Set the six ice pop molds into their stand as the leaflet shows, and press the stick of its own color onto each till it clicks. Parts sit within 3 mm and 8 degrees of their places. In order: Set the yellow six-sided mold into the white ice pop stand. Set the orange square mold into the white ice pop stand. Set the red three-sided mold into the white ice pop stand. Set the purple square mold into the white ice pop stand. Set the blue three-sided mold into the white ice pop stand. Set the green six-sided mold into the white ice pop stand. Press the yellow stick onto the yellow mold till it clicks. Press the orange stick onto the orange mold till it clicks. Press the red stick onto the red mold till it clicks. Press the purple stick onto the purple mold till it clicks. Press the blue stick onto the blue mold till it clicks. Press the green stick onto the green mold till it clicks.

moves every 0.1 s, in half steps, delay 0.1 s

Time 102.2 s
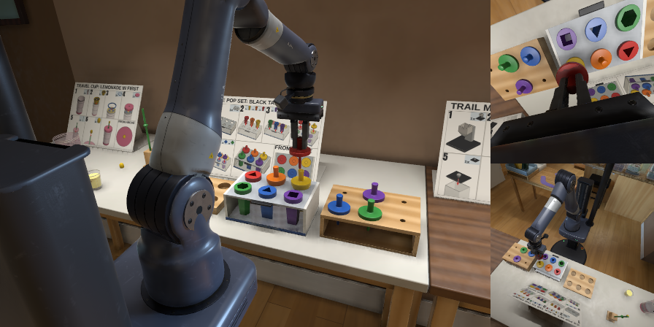C525 R527595468500600500409500541015e488493406

R407500556
R407500556
R413504554
R428526543
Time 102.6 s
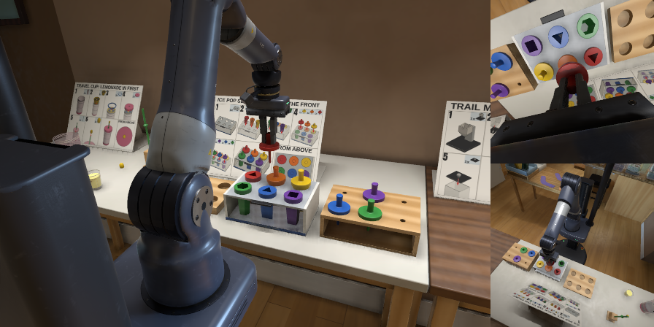C525 R507595480500600500409500541015e480493411

R444546531
R467546516
R486534505
R497518500
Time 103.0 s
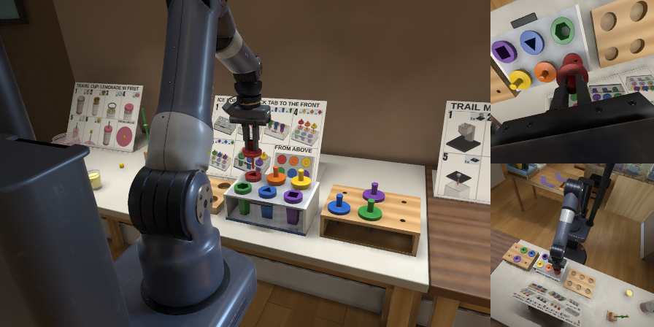C525 R496603486500600500409500541015e477497419

hold
hold
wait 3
R502500496
hold
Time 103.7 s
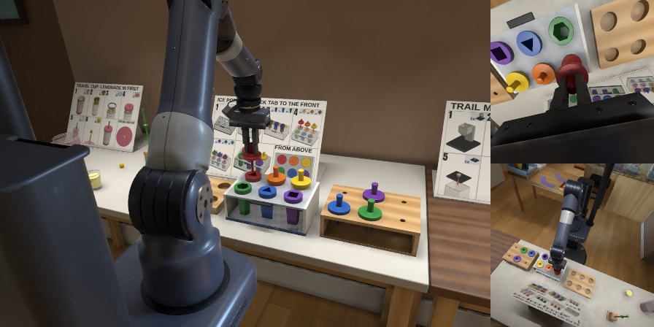C525 R496605486500600500409500541015e477498420

R503498498
hold
hold
R499518496503500498500
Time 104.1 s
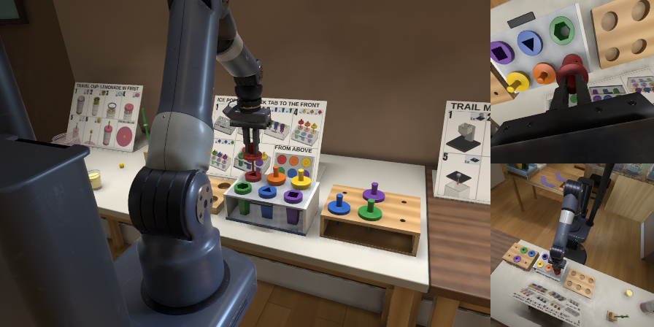C525 R497605486500600500409500541015e477498420

R499536496506500498500
R498548494508500497500
R496546495509500496500
R495540494508500497500
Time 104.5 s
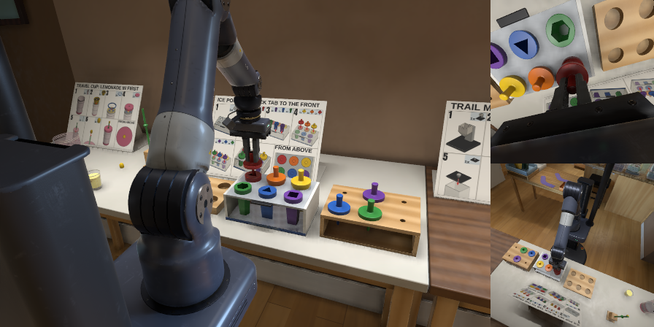C525 R496613486502600504409500541015e478499421

R498528494506500498500
R499514496
R500504497
hold
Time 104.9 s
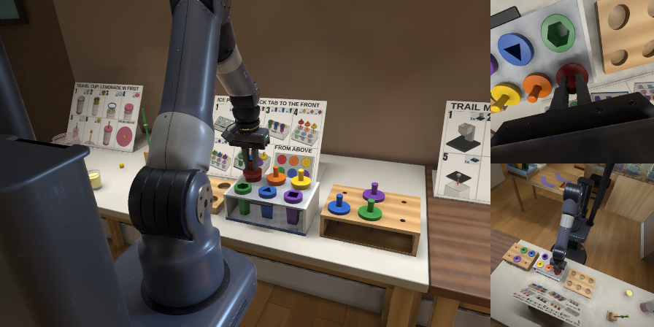C525 R496618485503600508409500542015e478500423

hold
R500502500
R501506502
R502506503
R502502503
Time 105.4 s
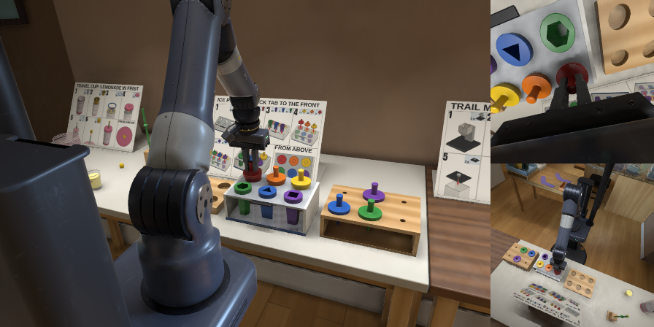C525 R496619485503600508409500541015e478500424

R502500503
R504500502
R504504502
R501506502498500501500
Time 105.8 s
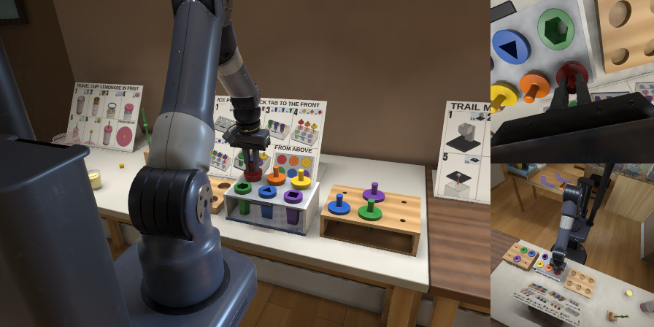C525 R496620486503600508409500541015e478501425

R501508502496500501500
R503506500494500502500
R502506499492500503500
R500508497492500503500
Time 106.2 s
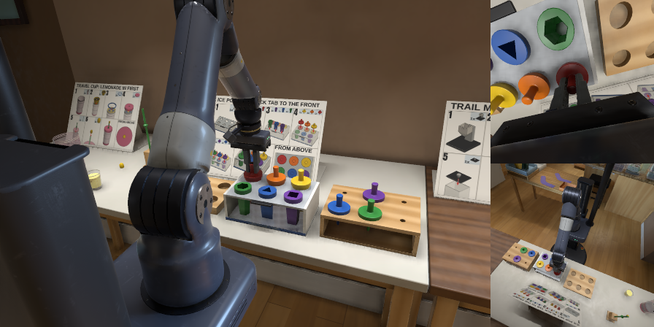C525 R496621487502600504409500541015e479503427

hold
R500506497498500501500
hold
hold
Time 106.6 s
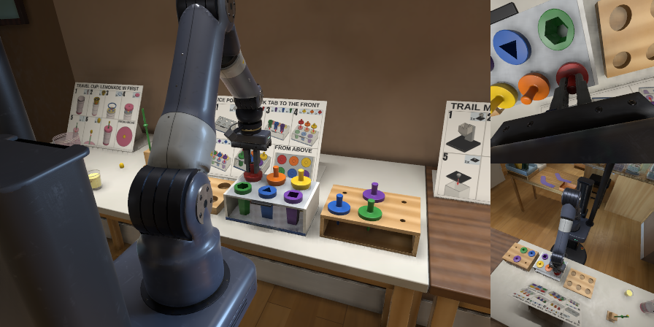C525 R496621487500600500409500541015e480504428

R502506496500500500527
hold
R502504499
hold
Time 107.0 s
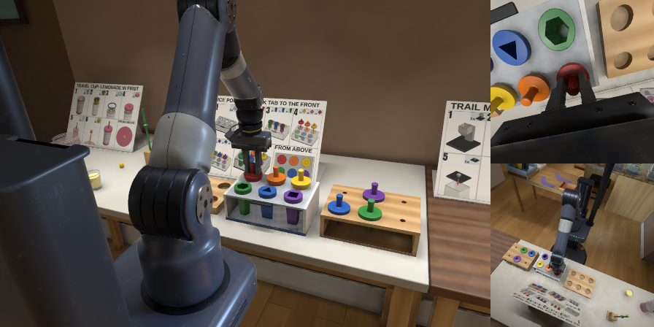C525 R497622486500600500409500541029e480504428

hold
hold
R500492497
R499468496
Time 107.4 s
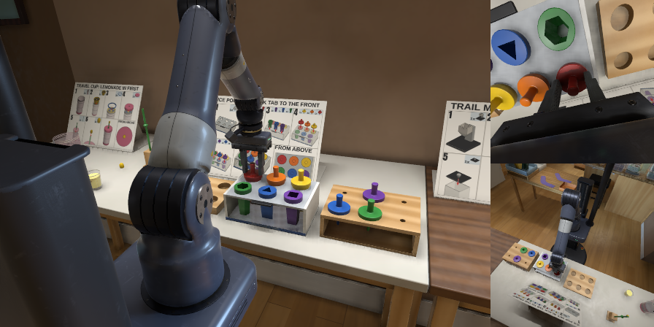C525 R497622486500600500409500541042e480504428

R502444493
R525436487
R552444479
R579466472
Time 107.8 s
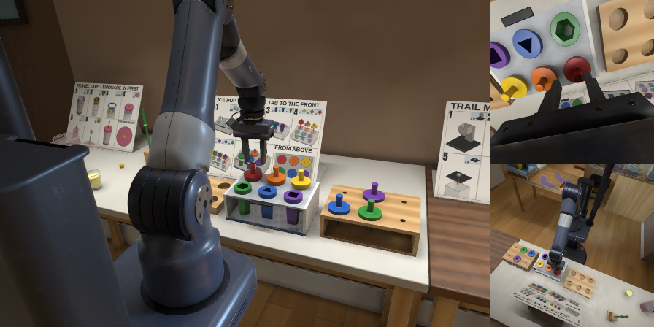C525 R500611485500600500409500541042e479500423

R598488468
R606500465
R604500463
R602498463
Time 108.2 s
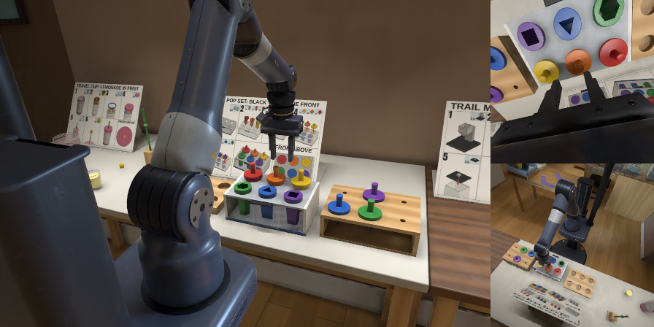C525 R521609478500600500409499541042e487499418

R600500461
R603498461
R605498460
R604500459
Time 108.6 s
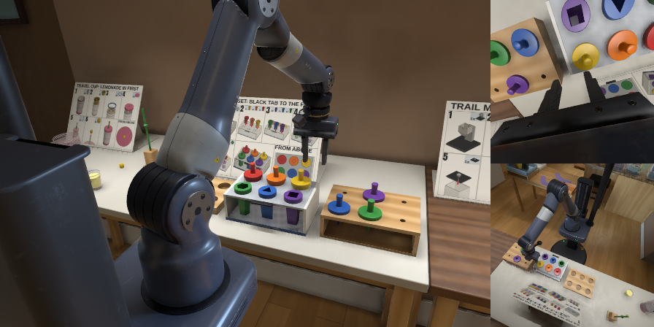C525 R543609470500600500409499541042e498502416

R601502458
R602502463
R600504464
R588516465
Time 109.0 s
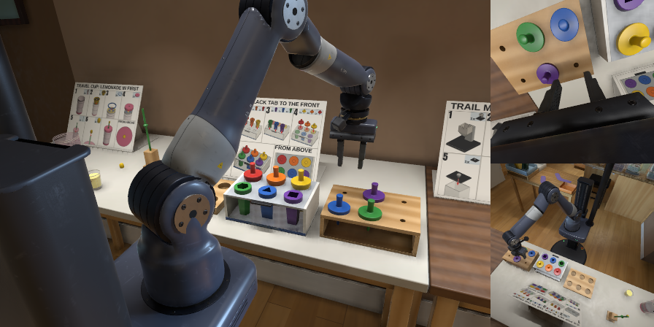C525 R566609461500600500409499541042e509507413

R574528468
R546534481
R520530493
R504516499
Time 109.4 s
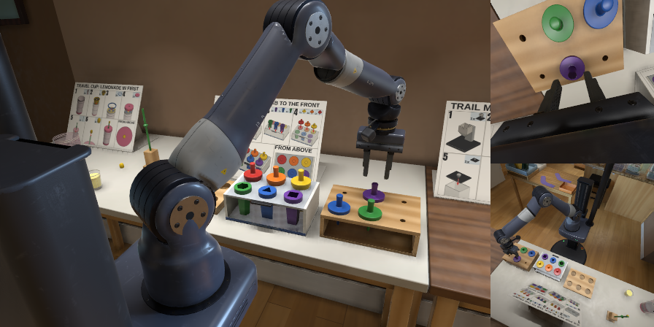C525 R579615456499600500409499541042e519515412

hold
hold
R497498500
hold
hold
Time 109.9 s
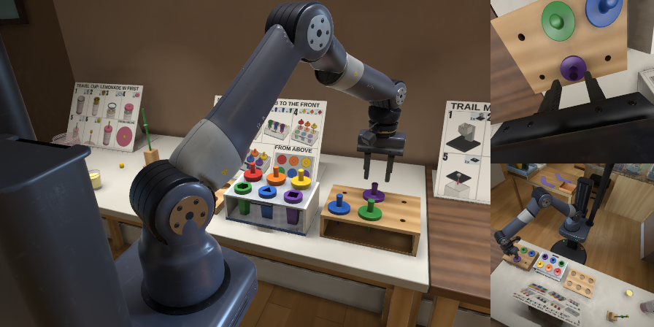C525 R580617456500600500409500541042e520516413

R497498500
hold
R497498500
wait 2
R497524500
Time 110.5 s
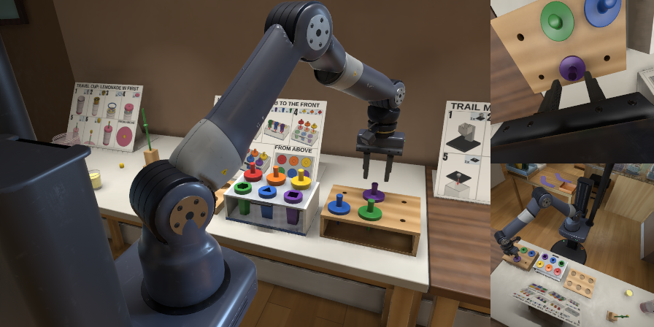C525 R579617457500600500409500541042e520516413

R496548501
R496552501
R497540500
R499522498
